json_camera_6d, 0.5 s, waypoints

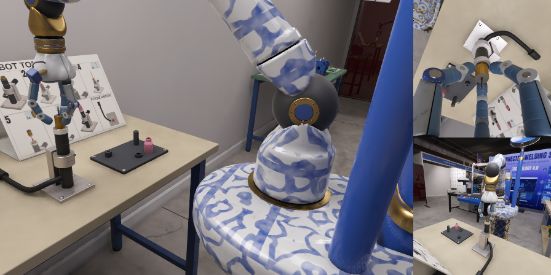R -346 -48 707, -8 92 39, -89 -24 39, 27, tips 0 -21 146, 19 11 147, -19 11 147. Camera 450, 7 -92 -38
{"arm": {"position": [-0.346, -0.048, 0.707], "rotation": [-0.447, 0.317, -0.837, -0.892, -0.237, 0.386], "gripper": 0.027, "thumb": [0.000, -0.021, 0.146], "index": [0.019, 0.011, 0.147], "middle": [-0.019, 0.011, 0.147]}}

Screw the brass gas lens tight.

{"arm": {"position": [-0.346, -0.048, 0.707], "rotation": [0.543, 0.361, -0.758, -0.836, 0.155, -0.526], "gripper": 0.028, "thumb": [0.000, -0.021, 0.146], "index": [0.018, 0.011, 0.146], "middle": [-0.019, 0.011, 0.146]}}
